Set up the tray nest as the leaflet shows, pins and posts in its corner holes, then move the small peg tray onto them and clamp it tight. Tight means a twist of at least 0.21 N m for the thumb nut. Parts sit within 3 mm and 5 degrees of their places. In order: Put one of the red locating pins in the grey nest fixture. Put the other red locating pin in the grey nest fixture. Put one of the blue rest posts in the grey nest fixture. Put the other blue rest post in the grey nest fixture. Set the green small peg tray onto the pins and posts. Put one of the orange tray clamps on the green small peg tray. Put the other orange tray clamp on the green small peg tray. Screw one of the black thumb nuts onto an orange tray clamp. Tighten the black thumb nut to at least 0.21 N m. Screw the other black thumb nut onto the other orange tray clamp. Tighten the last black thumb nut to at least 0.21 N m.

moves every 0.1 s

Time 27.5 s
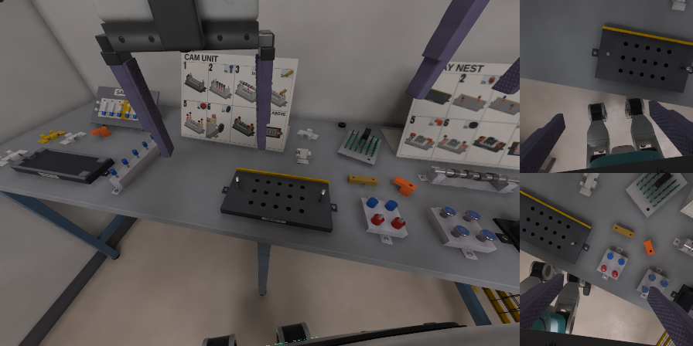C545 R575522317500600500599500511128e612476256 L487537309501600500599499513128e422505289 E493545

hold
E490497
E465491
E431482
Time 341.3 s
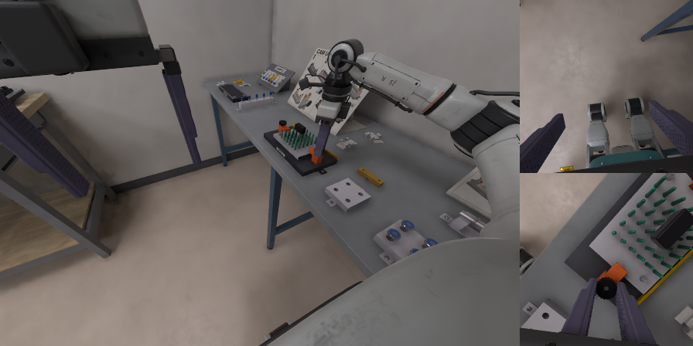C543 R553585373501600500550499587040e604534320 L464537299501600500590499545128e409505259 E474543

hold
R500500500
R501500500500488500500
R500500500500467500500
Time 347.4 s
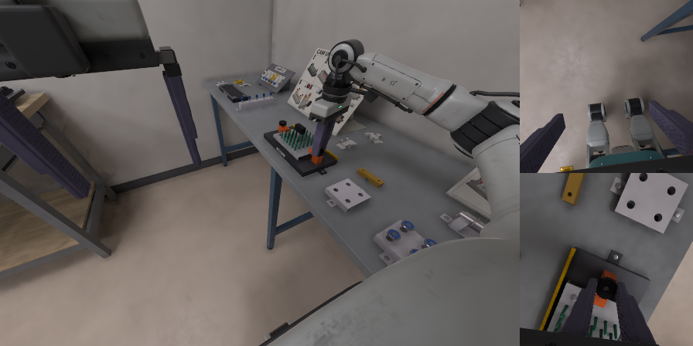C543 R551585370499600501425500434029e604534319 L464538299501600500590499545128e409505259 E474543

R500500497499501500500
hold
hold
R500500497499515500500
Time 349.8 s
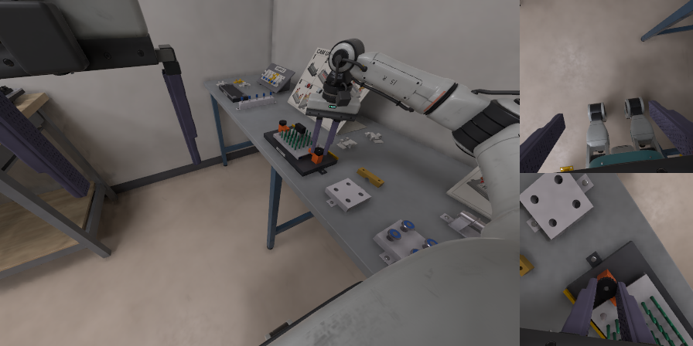C543 R551584372500600502407500536029e604534319 L464537299501600500590499545128e409504259 E474543

R498500497499508501500
hold
hold
R498500497499515501500
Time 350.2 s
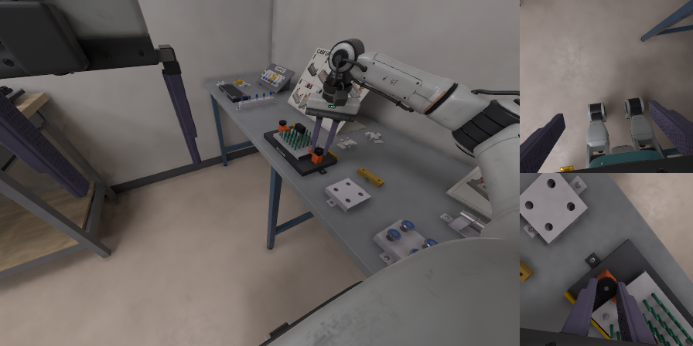C543 R551584372500600501409499541029e604534319 L464537299501600500590499545128e409504259 E474543

R498500497499528501500
R498500497499521501500
R498500497499508501500
hold
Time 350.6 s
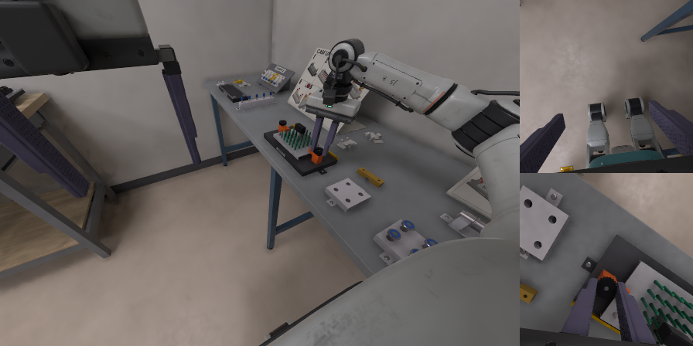C543 R551584373500600501422499563029e604534319 L464537299501600500590499545128e409504259 E474543

hold
R498500497499515501500
R498500497499528501500
R498500497499521501500
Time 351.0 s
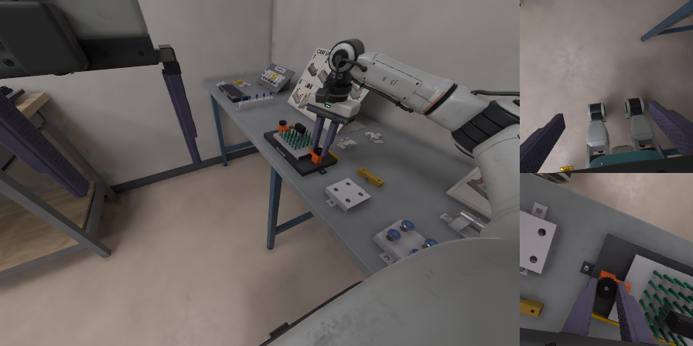C543 R552584373501600501440499580029e604534319 L464537299501600500590499545128e409504259 E474543

R498500498499508501500
hold
hold
R498500497499506501500
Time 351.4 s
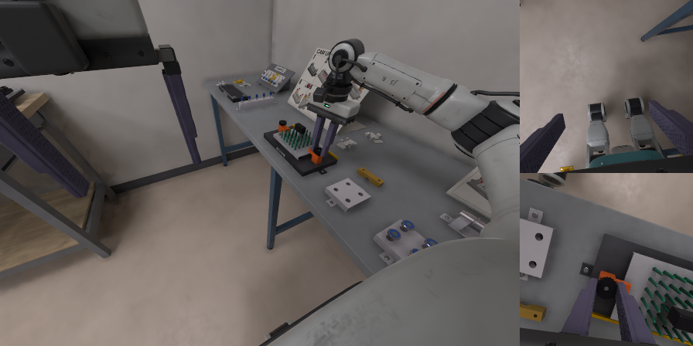C543 R552584373501600501443499582029e604534319 L464537299501600500590499545128e409504259 E474543

R498500497499511501500
R498500497499509501500
hold
hold
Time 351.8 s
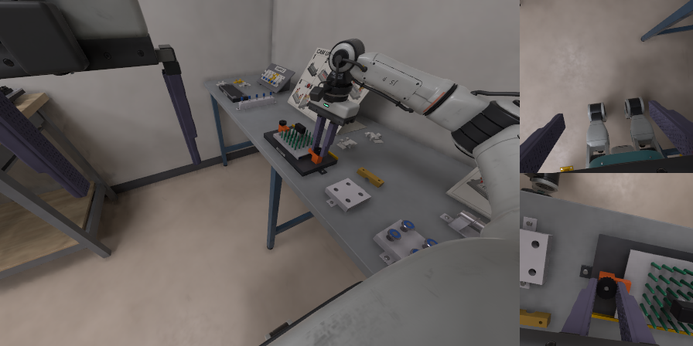C543 R552584373501600501451499587029e604534319 L464537299501600500590499545128e409504259 E474543

R498500498499506500500
R498500498499511500500
hold
R498500498499504501500
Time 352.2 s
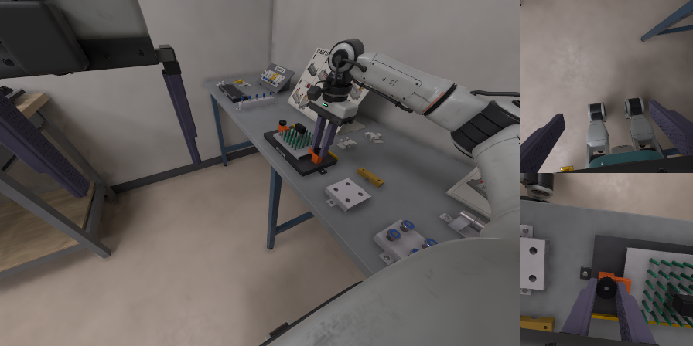C543 R552584373501600501459499591029e604534319 L464537299501600500590499545128e409504259 E474543

hold
hold
R498500498500506500500
R498500498500511501500
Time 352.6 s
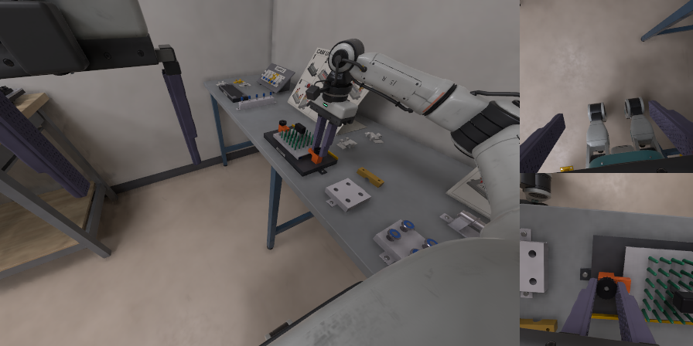C543 R552584373501600501465499594029e604534319 L464537299501600500590499545128e409504259 E474543

R498500498499509501500
hold
hold
R498500498499505500500
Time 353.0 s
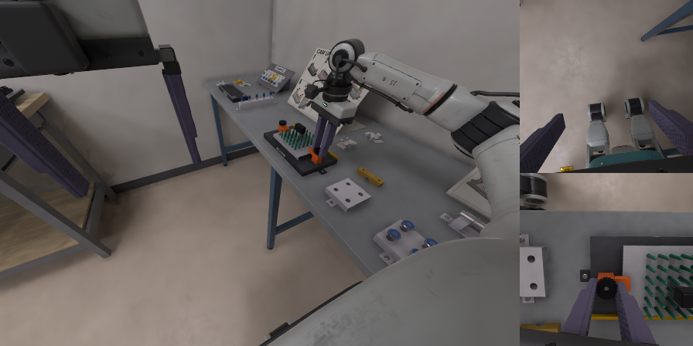C543 R552584373501600501470499595029e604534319 L464537299501600500590499545128e409504259 E474543

R498500498499509500500
hold
hold
R498501498500502501500
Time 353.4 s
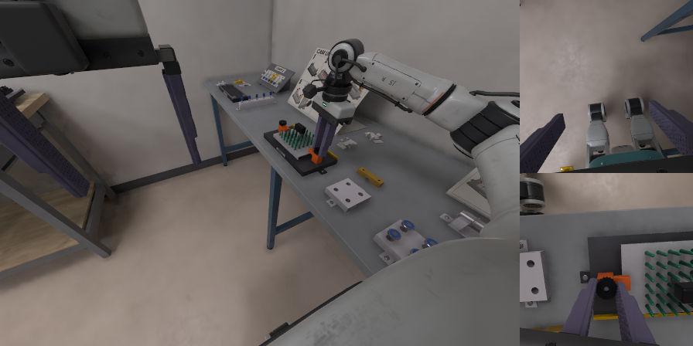C543 R552584373501600501476499597029e604534319 L464537299501600500590499545128e409504259 E474543

hold
hold
R498500498499507500500e500497499
R498500498499512501500 Le500503502
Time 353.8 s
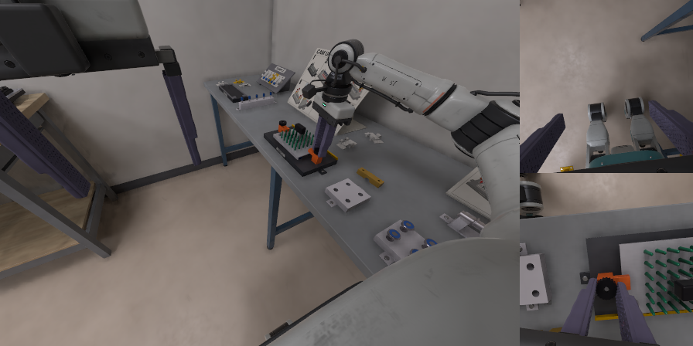C543 R552585373501600501481499598030e604534319 L464538299501600500590499545128e409505259 E474543

R498500499500510501500
hold
hold
hold
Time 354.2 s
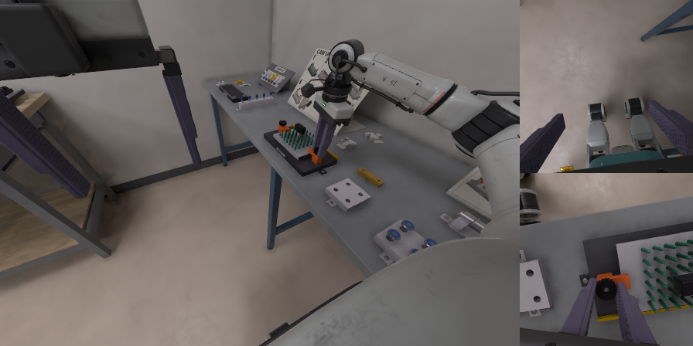C543 R552585373501600501487499599030e604534319 L464538299501600500590499545128e409505259 E474543

R499500499499505500500
R499500499499508500500
R499501499500507500500
hold
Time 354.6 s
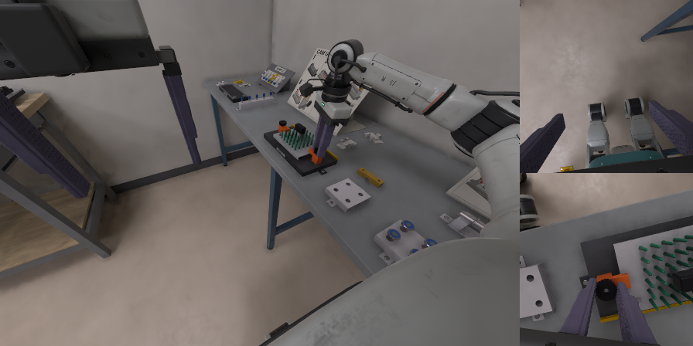C543 R552585373501600501493499600031e604534320 L464538299501600500590499545128e409505259 E474543

hold
R500500499499505500500
R500500499499508500500
R500500499500507500500
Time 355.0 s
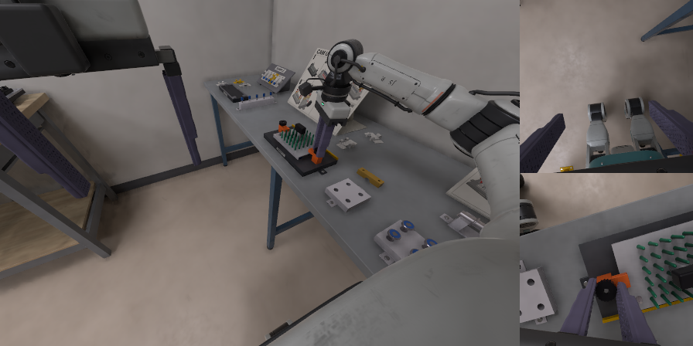C543 R552585373501600501499499600031e604534320 L464538299501600500590499545128e409505259 E474543

hold
hold
R501500499500506500500
R501500499500509500500
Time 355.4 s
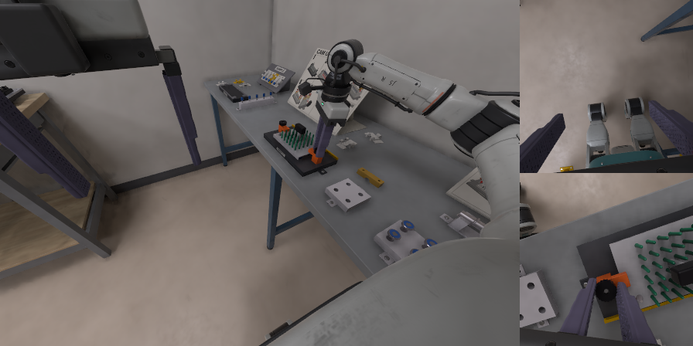C543 R552585374501600501504499600031e604534319 L464538299501600500590499545128e409505259 E474543

hold
R501500499499503500500
hold
hold
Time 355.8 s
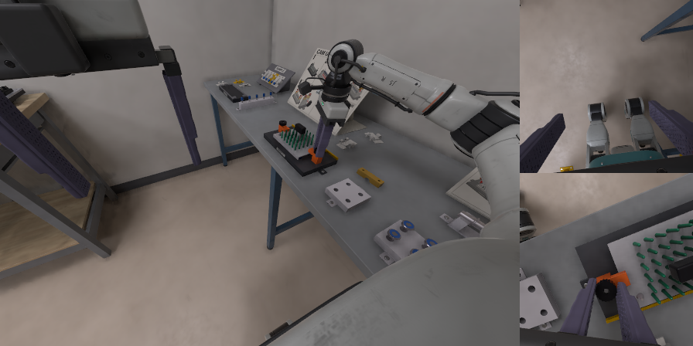C543 R552585374501600501507499600031e604534320 L464538299501600500590499545128e409505259 E474543

R501500499500507500500
R501500499500512500500
R501500499499510500500
hold
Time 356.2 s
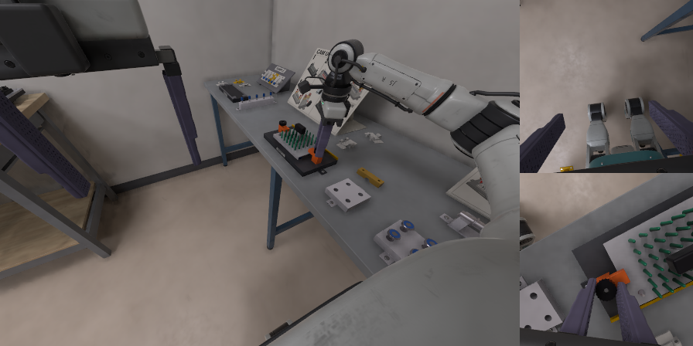C543 R552585374500600501518499598031e604534319 L464538299501600500590499545128e409505259 E474543

hold
R500500499500506500500
R500500499500511500500
R500500499500509500500
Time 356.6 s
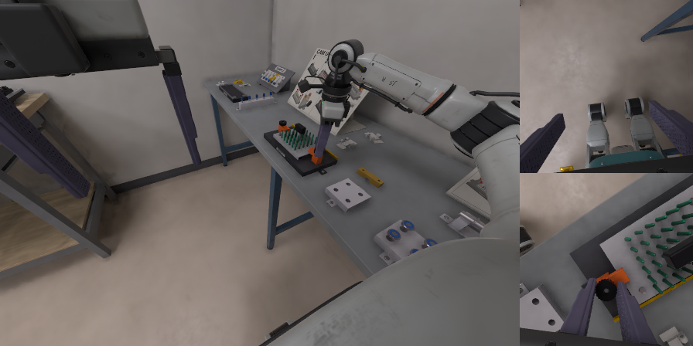C543 R553585374500600501527499596031e604534319 L464538299501600500590499545128e409505259 E474543

hold
hold
R500500499499507500500
R500500499499511500500
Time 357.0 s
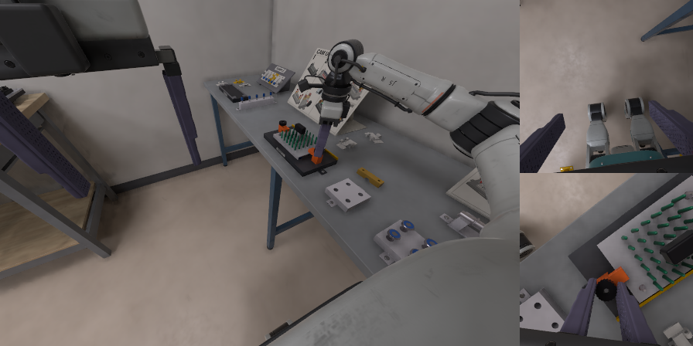C543 R553585374500600500534499594031e604534320 L464538299501600500590499545128e409505259 E474543

R500500499500508500500
hold
hold
R500500498500507500500
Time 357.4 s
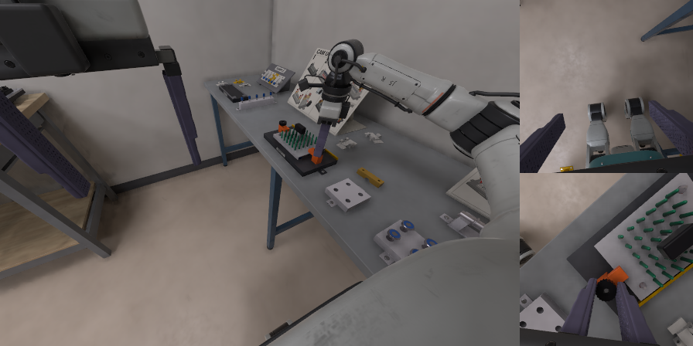C543 R553585374500600501539499592030e604535320 L464538299501600500590499545128e409505259 E474543

R501500498499513500500
R500500498499510500500
hold
hold
R500500499500501500490
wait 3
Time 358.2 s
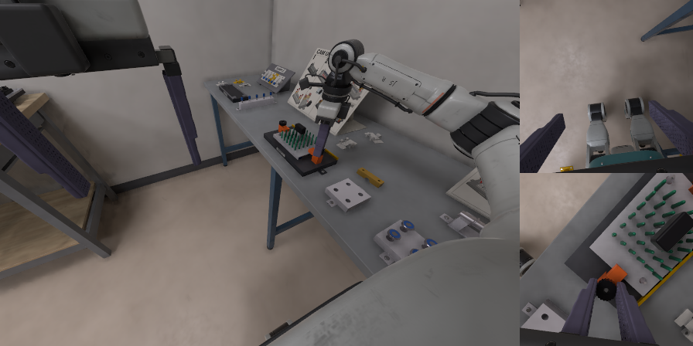C543 R553585374500600501549499587029e604535319 L464538299501600500590499545128e409505259 E474543

hold
hold
R500500499500504500500
R500500499500508500500
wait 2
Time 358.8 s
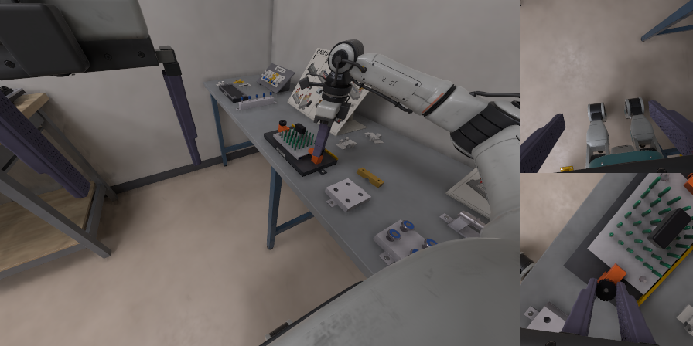C543 R553585373500600501554499584029e604535319 L464538299501600500590499545128e409505259 E474543

hold
R500500498499502500523
hold
hold
R500500500500502500500
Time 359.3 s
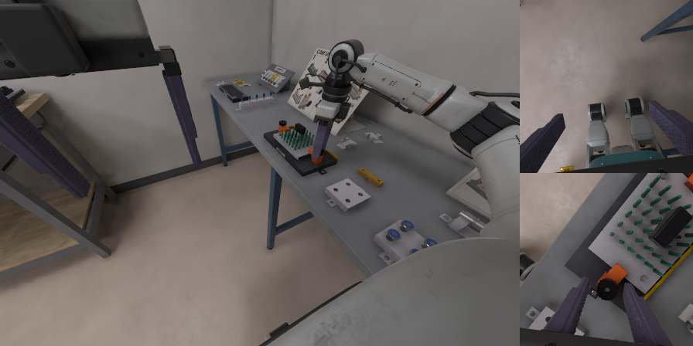C543 R553585373501600500555500584052e604535320 L464537299501600500590499545128e409505259 E474543

hold
hold
R500496500500499500500
R500489500500496500500
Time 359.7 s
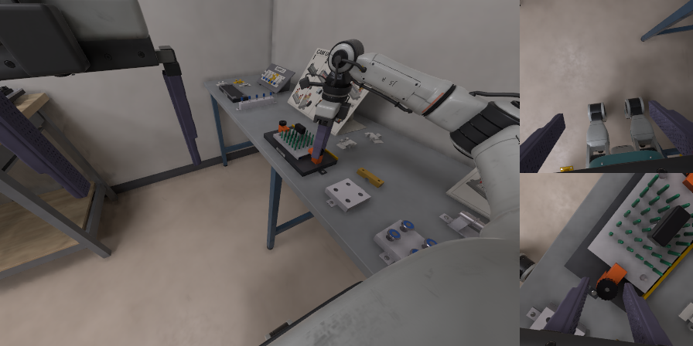C543 R553584373501600500555499583052e604535320 L464538299501600500590499545128e409505259 E474543

R499483500500494500500
R499482500500494500500
R499481500500492500538
R497480500500487500500e494488503
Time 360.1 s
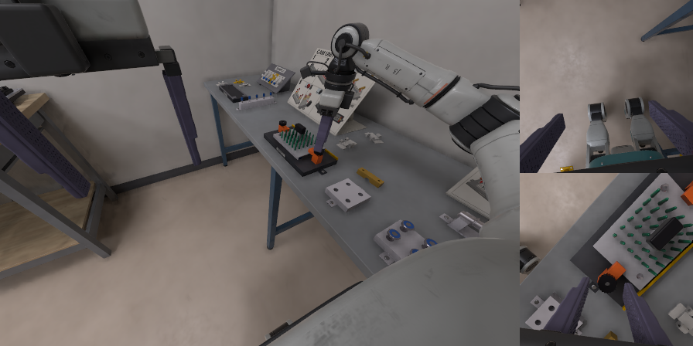C543 R553576373500600500546500589052e602532321 L464538299501600500590499545128e409505259 E474543

R494478500500483500500
R493477499500482500500e493486503
R494478499500483500500
R494479500500483500500e493483502
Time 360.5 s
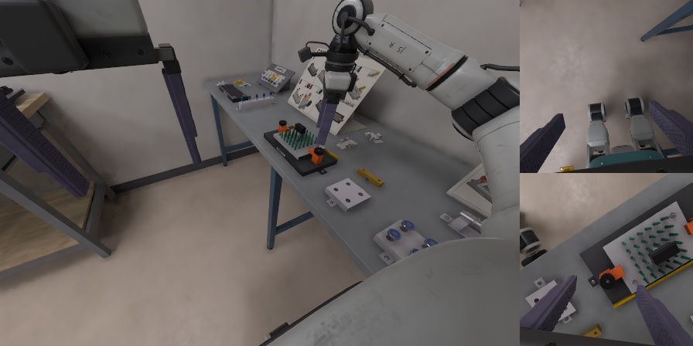C543 R550567373500600500522500597090e599526322 L464537299501600500590499544128e409505259 E474543

R492480500500483500538
R491481500500484500500e492482501
R490483499500484500500
R491483499501484500500e492483500
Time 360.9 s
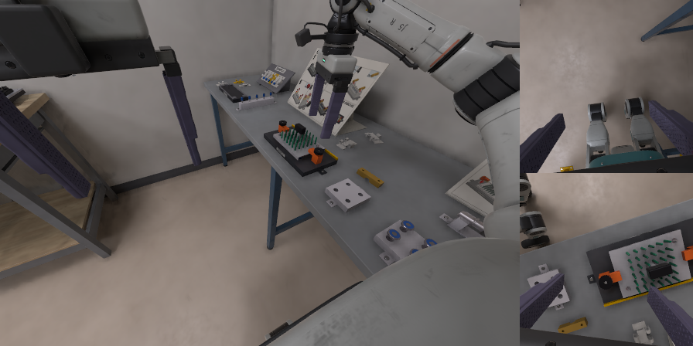C543 R546559373500600500497500600128e595519323 L464538299501600500590499545128e409505259 E474543

R491483499501484500500e492482499
R491482500500484500500e491482499
R491482500500484500500e489483500
R491483500500484500500e490483499
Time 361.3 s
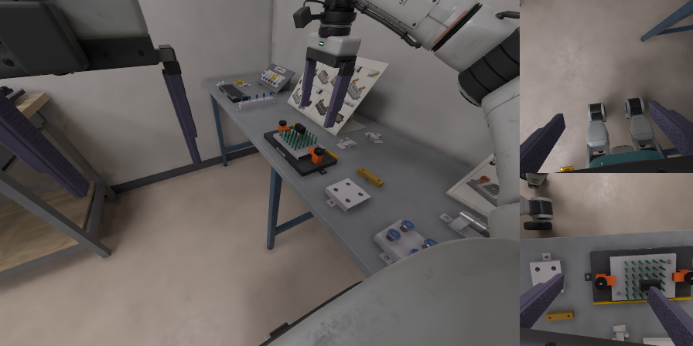C543 R541551373500600501472499596128e591511322 L464537299501600500590499544128e409505259 E474543

R493487499500488500500
R496494500
hold
R500500500
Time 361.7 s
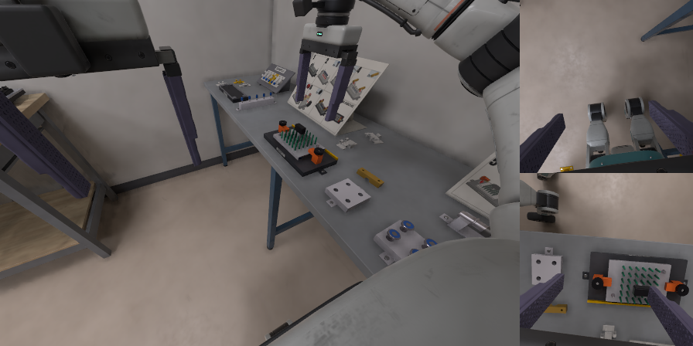C543 R539547372500600501462500593128e589509322 L464538299501600500590499545128e409505259 E474543

hold
hold
hold
hold
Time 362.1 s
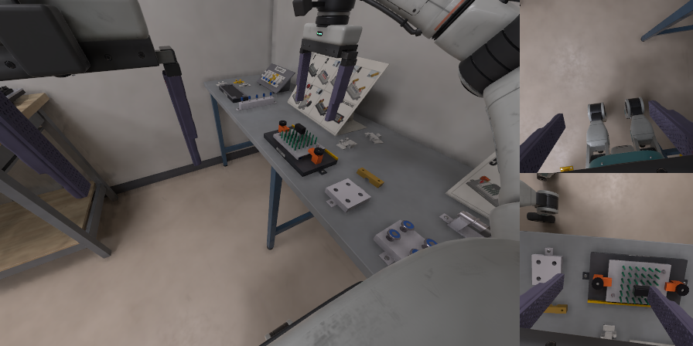C543 R539547372500600501462499593128e589509322 L464538299501600500590499545128e409505259 E474543

hold
hold
hold
hold
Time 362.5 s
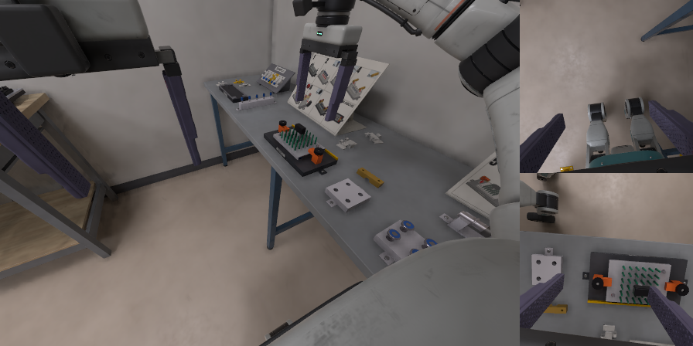C543 R539547372500600501463499593128e589509322 L464538299501600500590499545128e409505259 E474543

done
